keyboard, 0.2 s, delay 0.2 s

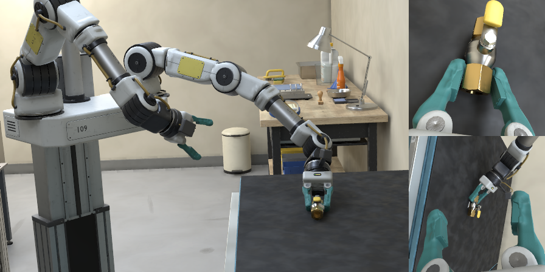R -26 336 1596, 68 51 53, 38 -86 35, 72. L 251 523 1613, -14 58 -81, -99 0 17, 25. Camera 541, -1 20 98, 100 6 0

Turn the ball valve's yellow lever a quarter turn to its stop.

R> d8 f6 s3 i2 e4 j4 L> a1 r8 e1 l1 x25
